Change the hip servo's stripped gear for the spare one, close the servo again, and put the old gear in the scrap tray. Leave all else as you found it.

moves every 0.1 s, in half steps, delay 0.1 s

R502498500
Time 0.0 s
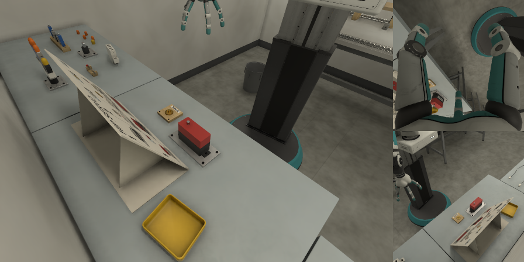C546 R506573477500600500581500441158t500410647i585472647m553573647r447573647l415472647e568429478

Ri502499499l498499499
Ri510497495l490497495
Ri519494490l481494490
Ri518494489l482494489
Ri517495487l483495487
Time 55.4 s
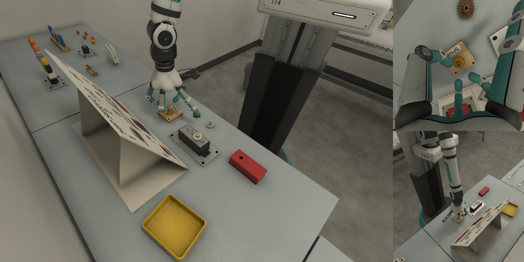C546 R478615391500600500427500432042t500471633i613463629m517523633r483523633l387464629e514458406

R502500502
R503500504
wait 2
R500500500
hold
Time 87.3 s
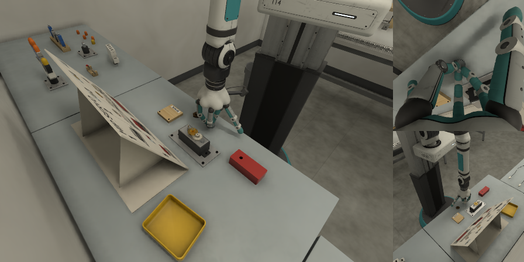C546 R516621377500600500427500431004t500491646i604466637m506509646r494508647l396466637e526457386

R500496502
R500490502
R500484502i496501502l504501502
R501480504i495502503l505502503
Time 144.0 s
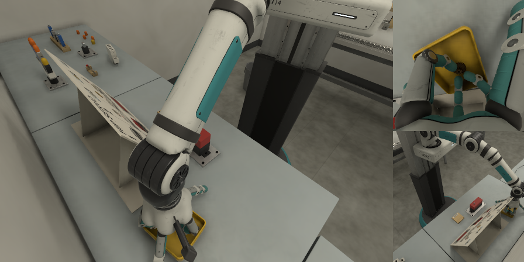C546 R488623290500600500410500544021t500482632i612464630m511515633r489515633l388464630e536504361

Rl499500499
hold
R500496502
R500492502
R500486502
R500480502
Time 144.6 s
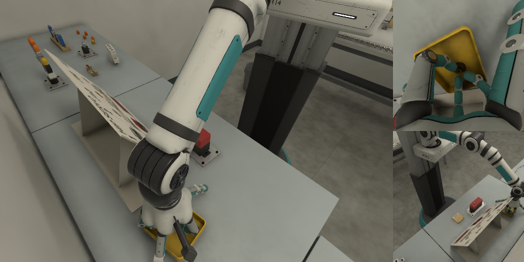C546 R488623290500600500410500544021t500482632i613464629m511515633r489515633l388464629e536503361

R501476504500502500500
R501472504
R500468502
R503468504
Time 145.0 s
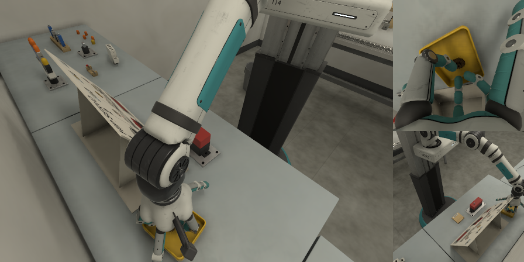C546 R488617290500600500410500544021t500482632i613464629m511515633r489515633l388464629e536499361

R504468501
R508470500
R511470502
R515470503
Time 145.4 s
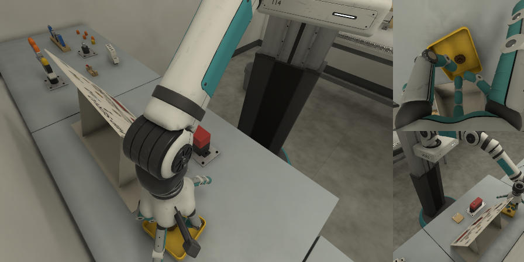C546 R489611290500600500410500544021t500482632i613464629m511515633r489515633l388464629e537492361

R517472503
R519474502
R523478501t500498501m501501500r499501500
R525480501t500494501m503504500r497504500
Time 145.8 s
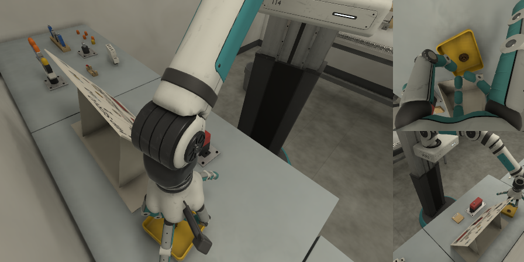C546 R493605290500600500410500544021t500482632i613464629m511515633r489515633l388464629e539485361

R527480501t500491500m505507500r495507500
R526480499t500490500m506509500r494509500
R524482499t500490503m507509503r493509503
R527484501t500489507m507509507r493509507
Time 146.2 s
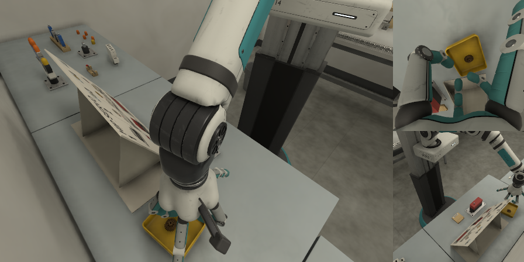C546 R499601289500600500410500544041t500471633i613464629m516523633r483523633l388464629e542480361

R527482501t500490510m506508510r494508510
R527482503t500490510m505507509r494509510
R526484505t500490506m507509507r494509507
R526484505t500490503m507510504r493509504
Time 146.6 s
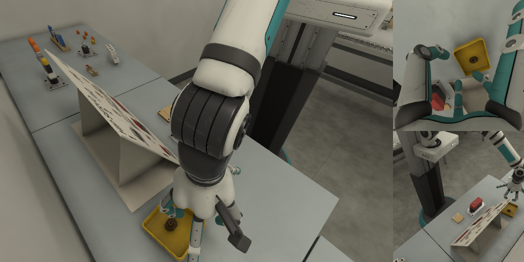C546 R505598289500600500410500544068t500457645i613464629m524533644r475534644l388464629e545475360

R526484505t500489501m507510502r493509501
R526482507t500489500m507510500r493509500
R526484509t500488500m507510500r493510500
R527484511t500489500m507510500r493510500
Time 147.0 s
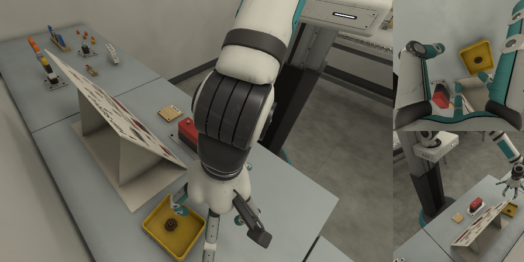C546 R511595290500600500410500544097t500443647i613464629m533545646r467545647l388464629e548470361

R527486511t500489500m507509500r493510500
R527486511t500489500m507509500r494509500
R527486513t500489500m507509500r494509500
R525486513t500489500m506509500r494509500
